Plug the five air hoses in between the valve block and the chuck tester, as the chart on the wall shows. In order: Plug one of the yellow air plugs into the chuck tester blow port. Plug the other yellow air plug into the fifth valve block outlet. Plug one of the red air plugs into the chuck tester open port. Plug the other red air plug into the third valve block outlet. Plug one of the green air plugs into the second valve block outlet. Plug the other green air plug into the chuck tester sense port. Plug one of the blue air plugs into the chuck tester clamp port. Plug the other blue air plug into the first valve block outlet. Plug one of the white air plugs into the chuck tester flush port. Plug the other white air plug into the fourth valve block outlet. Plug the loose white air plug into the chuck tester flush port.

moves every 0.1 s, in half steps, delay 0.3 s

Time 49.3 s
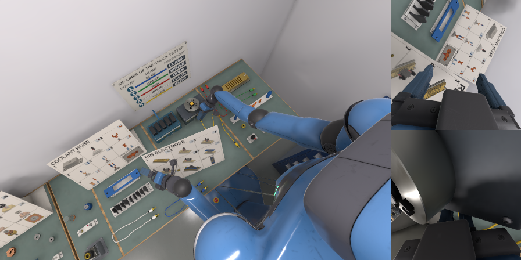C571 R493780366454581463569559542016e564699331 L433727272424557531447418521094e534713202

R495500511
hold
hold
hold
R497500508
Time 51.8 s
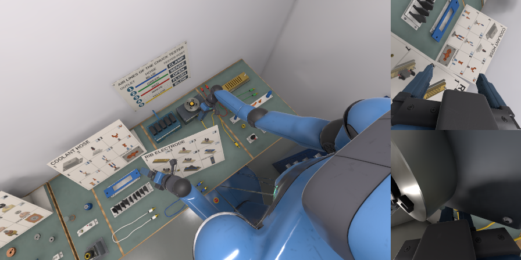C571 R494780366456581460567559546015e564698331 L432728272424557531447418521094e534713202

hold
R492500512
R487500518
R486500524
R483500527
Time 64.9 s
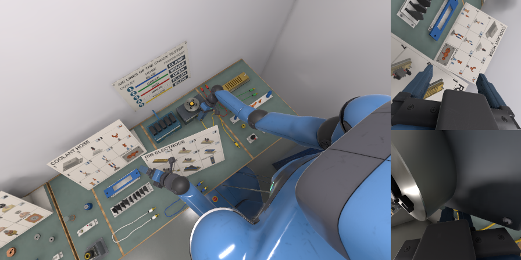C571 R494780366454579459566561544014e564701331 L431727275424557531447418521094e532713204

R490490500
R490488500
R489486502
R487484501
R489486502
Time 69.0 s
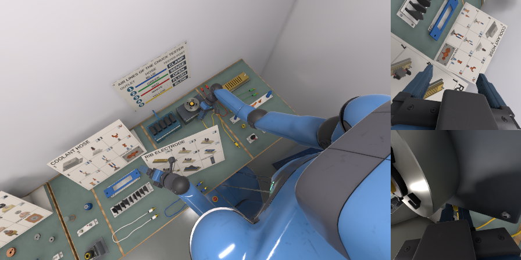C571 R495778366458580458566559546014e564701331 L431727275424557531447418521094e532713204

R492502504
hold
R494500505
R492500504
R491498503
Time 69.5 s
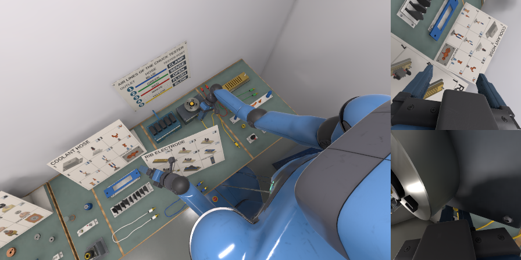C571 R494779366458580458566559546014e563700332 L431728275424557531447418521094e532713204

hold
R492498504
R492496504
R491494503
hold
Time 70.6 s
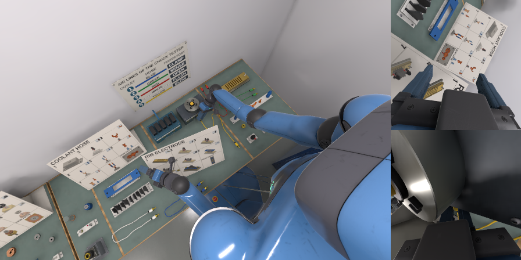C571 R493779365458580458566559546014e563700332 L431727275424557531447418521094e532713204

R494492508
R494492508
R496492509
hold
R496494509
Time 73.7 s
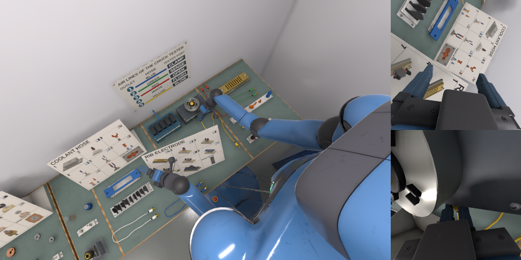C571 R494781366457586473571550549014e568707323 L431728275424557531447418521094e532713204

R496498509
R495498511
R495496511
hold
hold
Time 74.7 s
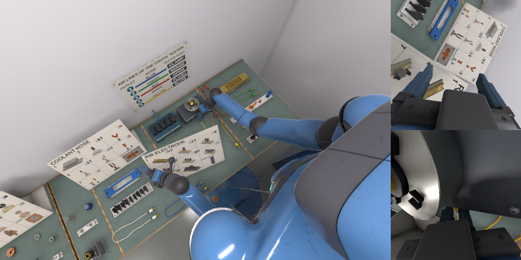C571 R493780367458586472571550549014e567706324 L430728275424557531447418521094e532713204

R485496529
hold
R486496527
hold
hold
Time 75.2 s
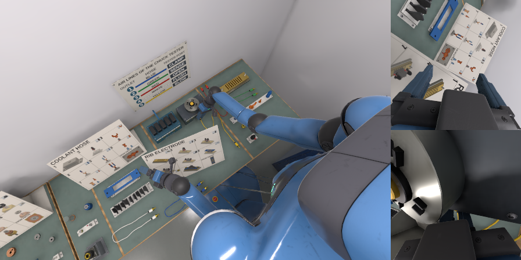C571 R493780368459586470571550549014e564703327 L431727274424557531447418521094e532713204

hold
R495496514
R499496509
R499496504
R501496503
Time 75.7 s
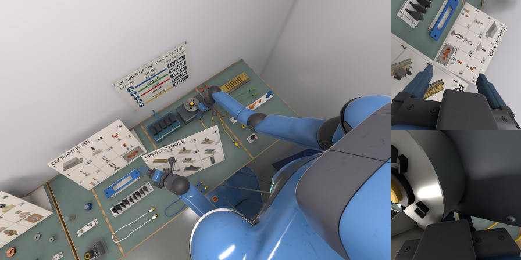C571 R492780368459586471571550549014e564703328 L431727275424557531447418521094e532713204

hold
hold
R501496506
R500496507502502501513
hold
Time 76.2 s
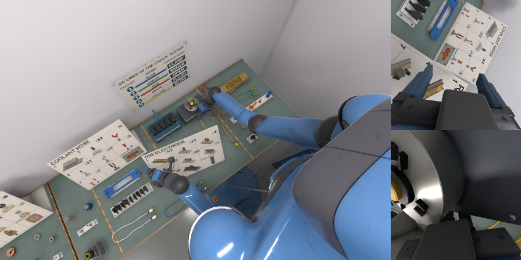C571 R492780368458586473571550549014e565705326 L430728275424557531447418521094e532713204

R500496507
hold
hold
hold
hold
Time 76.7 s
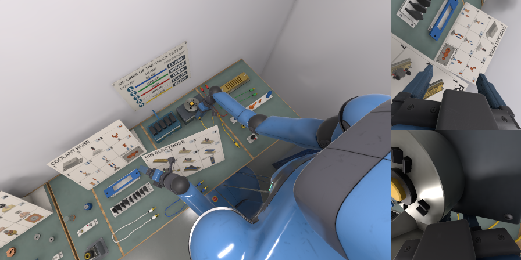C571 R492780369457586473571550549027e565705326 L430728275424557531447418521094e532713204

R513472506
R530446509501498506500 L499498497496498502500
R555440487500492524500 L496492492492498504500
R573442461500486542500 L492488487488498506500
R577440459509486547500 L491488482488496506500
R569438470519490547505 L491492482489494505500
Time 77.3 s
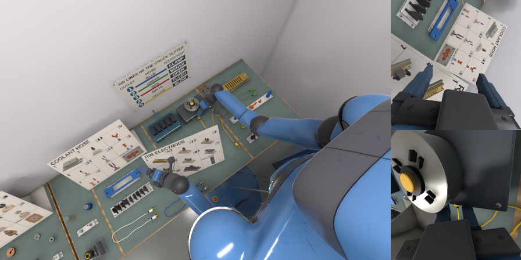C571 R495774371456586474570551550027e569707324 L430728275424557530447418522094e531713204

R554450481523492540500 L492494487491494503500
R537468489524494531500 L495498494494496501500
R518484495516496519500 L496500499497498501500
L497500501
hold
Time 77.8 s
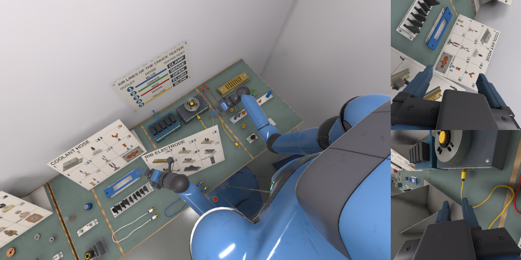C571 R514758363428565477540566563027e589717304 L428725271420556521450418529094e530714205

hold
hold
hold
B500499501
B498494509
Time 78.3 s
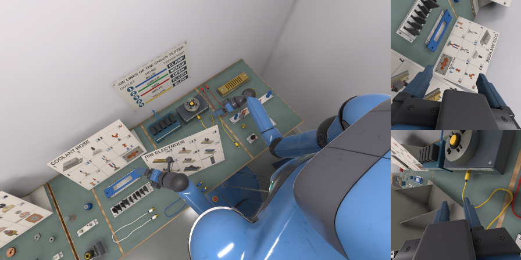C571 R516756362423561480534565568032e592718300 L427725271420556519450419529094e529714205

B496485525
B493476541
B491468553
B490463561
B490461564
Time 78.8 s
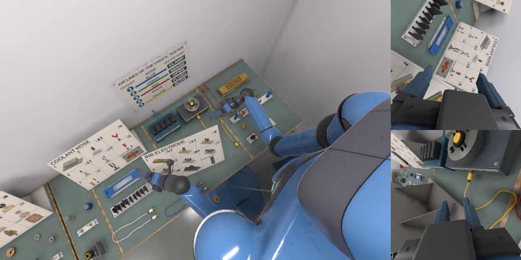C571 R513756361425561476530565570032e592718302 L429726265419557515448419526094e533714205

B490464561
B492469552
B494476540
B496486524
hold
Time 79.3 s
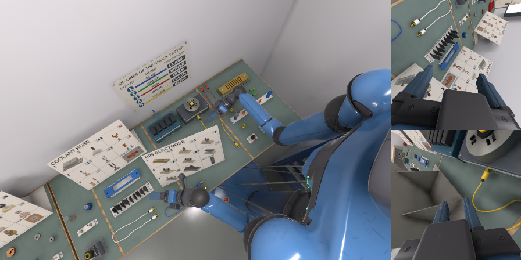C571 R508756355432561459513565575032e597718315 L448725242417556496444418514094e561714207

hold
hold
hold
hold
hold
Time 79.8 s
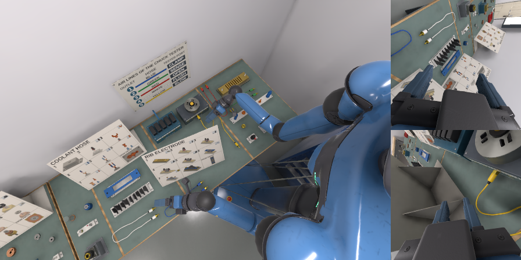C571 R505756353435561455509565576032e597718320 L452725237418556491443419511094e570714210

R506502498517480503500 L504500505503506498500
R511504492533460505500 L501502509506512498500
R526506479534452510500 L505506524509516499500
R543510464529450513500 L509510540510520497500
R559512455526450516500 L515512551510522497500
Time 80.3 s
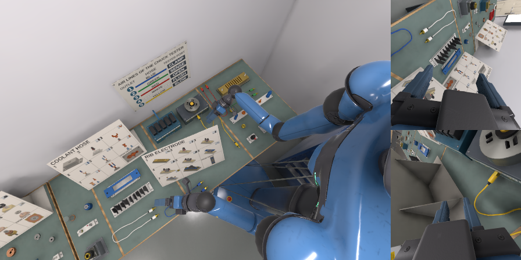C571 R506756353438564454499558582032e597718320 L453725238418557495443419511094e570714210

R567514452524450517500 L517512554510522497500
R560514457527448517500 L515508548510520497500
R552514463529448516500 L512506541509516499500
R545514467531450512500 L509504536508512497500
R539512472533452511500 L508504531508512497500
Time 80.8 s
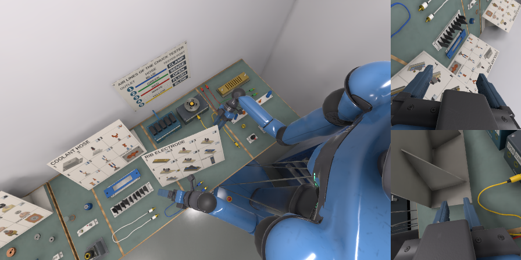C571 R520760342452570446452530582032e601719315 L455728250420558516443419514094e573713209

R537512476531450509500 L507504530506510498500
R537512476530450508500 L509504526503508498500
R536510479530450508500 L508502524504508499500
R534510483530448508500 L506502523506508498500
R534510483529448506500 L508502521503506498500
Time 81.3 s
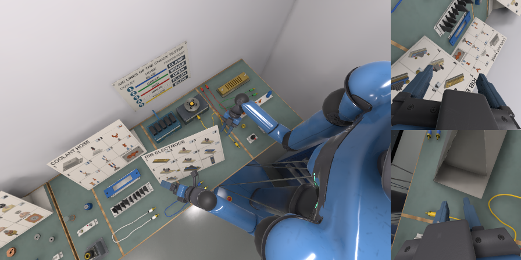C571 R532763334469581450416501554032e607719308 L458730259424558528443419515094e572713208

R530510483530448503500 L507502520503504498500
R530510483528448502500 L506504518504504499500
R531508485527446500500 L506504518504506499500
R531510488526446499500 L506504518503506498500
R529510489526448499500 L506502518503504498500
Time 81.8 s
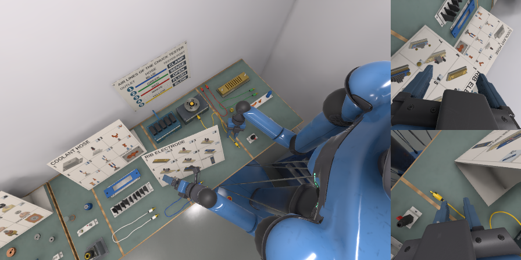C571 R542766329486592464401487504032e614718304 L460730265427558535443419515094e571714207

R529512486526448496500 L506502518503506498500
R528516487524448495500 L507504517504508499500
R521530492516462496500 L507502513506510498500
R513540493509480496500 L504500509508510497500
R505528496503492498500 L501500504504506499500
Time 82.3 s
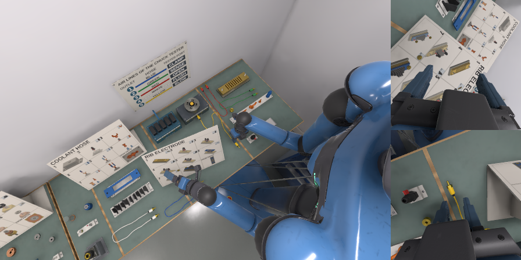C571 R550769325501599486413494452032e622717303 L461731270430558541443420516094e569714207

L500500503
L500500500
hold
hold
hold
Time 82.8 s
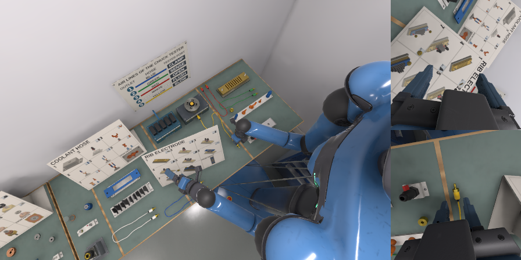C571 R553776325505600493421500439032e625717304 L462732272432557547443419516094e570714207

hold
L499500498
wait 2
R499498498
hold
R499512498
R498534497503498500500
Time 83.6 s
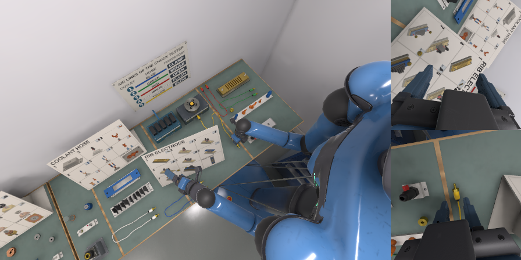C571 R553776324505600493420500439032e625717303 L462732272432557547443419516094e570714208

R498546497
R500544497
R502538499
R502528499
R502518499
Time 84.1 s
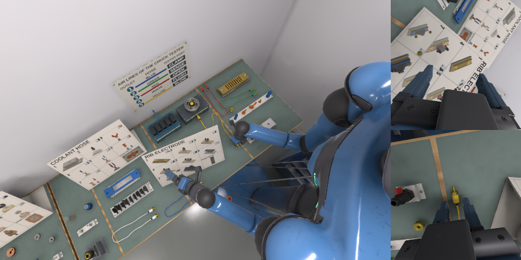C571 R552782324505600494421500439032e625717304 L462732272432557547443419516094e570714208

R500510500
R500506500
hold
hold
R500498500500500500468
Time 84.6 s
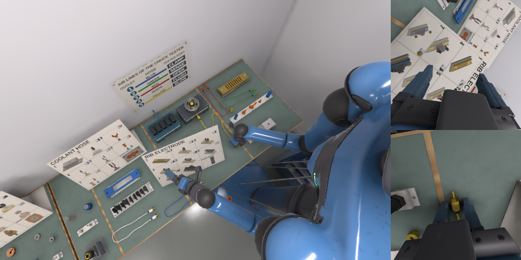C571 R552789324505600494421500439032e625717304 L462732272432557547443419516094e570714208

hold
hold
hold
hold
hold
hold
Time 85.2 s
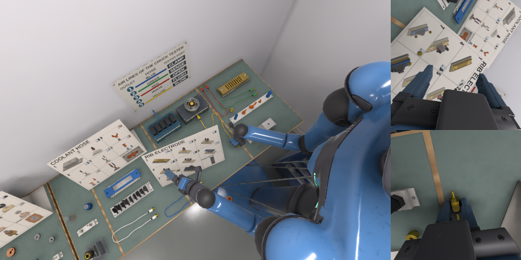C571 R552789324505600494421500439018e625717304 L462732272432557547443419516094e570714208

hold
R498468501498502501500
R496440501497508502500
R484440504489528505500 L502498499
R470452507480550510500
R463466510477558509500
R461478511475558506500
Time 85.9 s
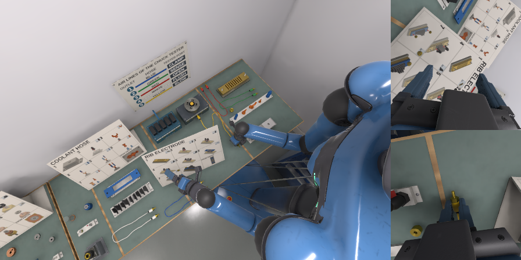C571 R552783324504600493419499441016e625717304 L462732272432557547443419516094e570714208

R461484511474556504500
R463486510473556500500
R461486511472556498500
R462486512470556497500
R459488515468556493500
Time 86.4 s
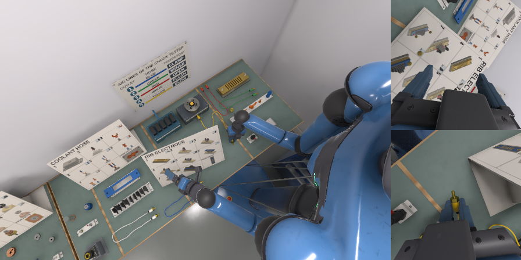C571 R542774326488595473402485491016e619718303 L462731272432557547443419516094e571714208

R456488514467554492500
R454490516467552489500
R453490517466552487500
R450492519468552486500
R448492520467552485500 L500500500
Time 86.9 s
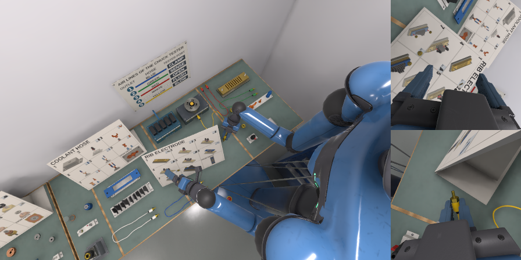C571 R531770329473586456412497547016e610719307 L462731272432557547443419516094e571714208

R445492520466552483500
R441494520467550482500
R438496520466550480500
R435498520466550480500
R430500519468550479500
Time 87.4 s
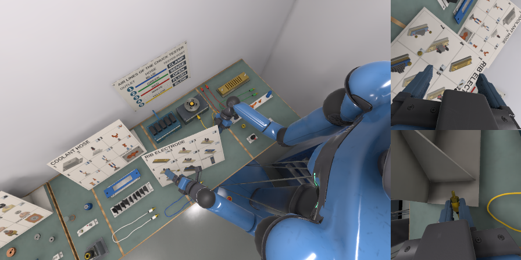C571 R516768335460574446447529579016e600719315 L462732272432557547443419516094e570714208

R425502519469552478500
R422504514470552479500
R418506512472554478500
R413510509472554478500
R409514507475554479500
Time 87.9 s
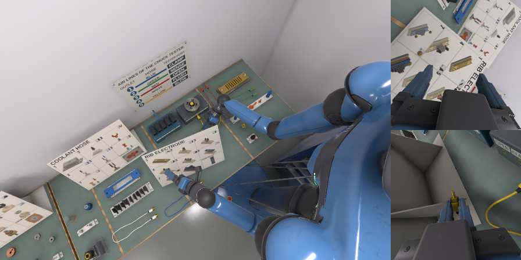C571 R497768340449567446496561579016e589717323 L462732272432557547443419516094e570714208

R409522504477552482500
R417532501481548484500
R443544496489532491500
R472548495496514495500
R490532497
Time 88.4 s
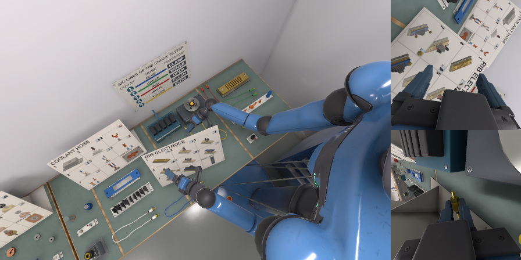C571 R472772342437566458544574550016e576712328 L462732272432557547443419516094e570714208

R500510500
hold
hold
R498498504501500502500
R495498506
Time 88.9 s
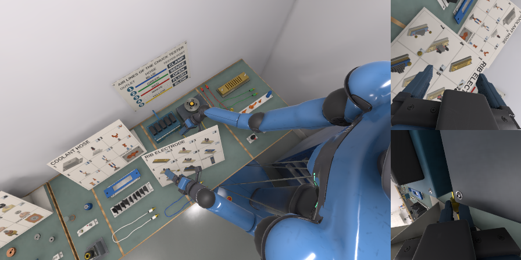C571 R464781341435567464555574538016e567708330 L462732272432557547443420516094e570714208

R493498510
R493500510
R494500509
R494498509
R496498508
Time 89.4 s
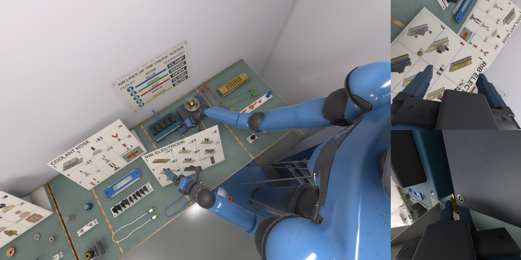C571 R463781342434567464555574539016e566707330 L462732272432557547443419516094e570714208

hold
hold
hold
R493500507
R489498513
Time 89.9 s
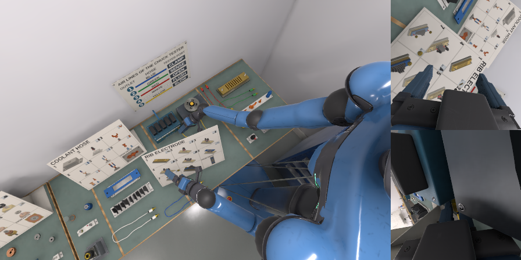C571 R462781344435567464555574539016e564706332 L462731272432557547443419516094e570714208

R489498515
R487500517501502502500
R486500518
R484500519
hold
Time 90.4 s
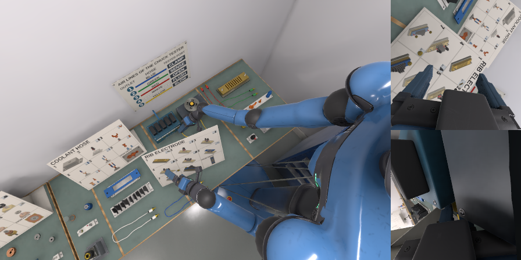C571 R461781345435567463555574539016e562704334 L462731272432557547443419516094e570714208

hold
R495500506
R498500501
R500500497
R504498495
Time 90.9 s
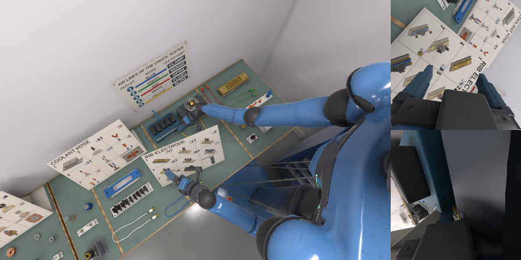C571 R461781346435567464554574539016e560702335 L462731271432557547443419516094e571714208

hold
hold
hold
R502498499
R500498500498500501511
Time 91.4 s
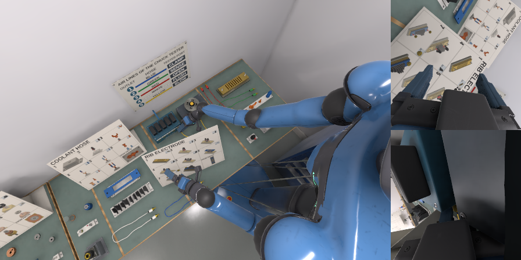C571 R461781346434567465555574539016e562705333 L461732272433557547443420516094e570714208

hold
hold
hold
hold
hold
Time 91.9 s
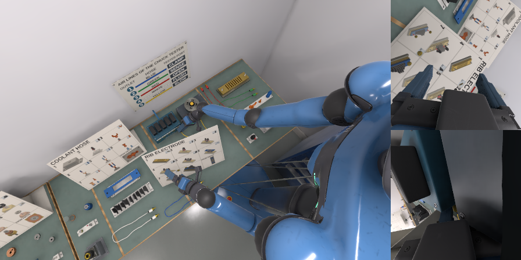C571 R461781346434566464554575538023e562704334 L462731272432557547443419516094e570714208

R520482510
R541460520
R564448518501500504500
R581442513500502510500
R591444516502504513500
R592446525504504512505
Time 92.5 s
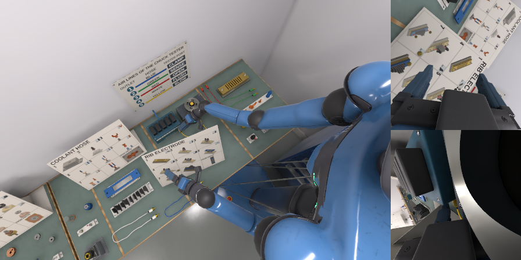C571 R465776348434566465554575538027e568708332 L461732272433557547443420516094e570714208

R586452547510506507500
R576460571516508501500
R563474590521508495500
R552486606526510489500
R541494616532514482500
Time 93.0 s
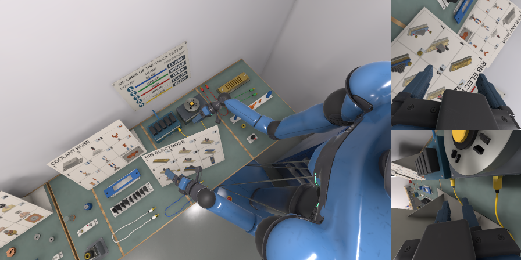C571 R489761356427561471549577540027e592717322 L462731272432557547443419516094e570714208

R536502619535514477500
R533512621537516473500
R530520624539518469500
R527526623543518467500
R526530622546518464500
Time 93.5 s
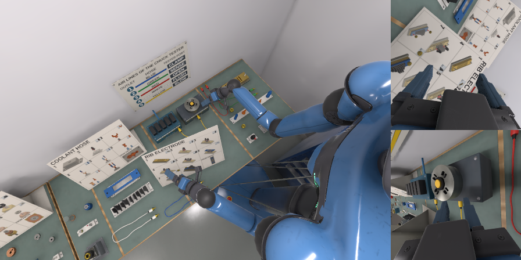C571 R502758385433574496562558552032e593717326 L462732272432557547443419516094e570714208

R522534612544518466500
R516536597538518470500
R506540567525512480500
R500540537513504491500
R499526516
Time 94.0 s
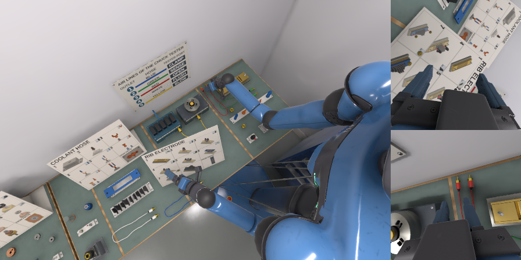C571 R509766418460584537582514555032e584713335 L462732272432557547443419516094e570714208

hold
R500498500502500499500
hold
R500500500
hold
